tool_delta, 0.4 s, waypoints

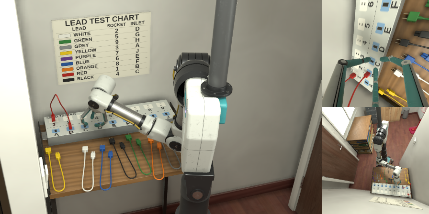R -272 1200 1660, -27 88 39, 0 40 -92, 33, tips 0 -23 200, 20 11 200, -20 12 200. Base. Camera 2116, 2 56 83, 100 -3 0

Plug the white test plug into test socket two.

R482614522544500447501t500500500i500500500m500500500 B500500500
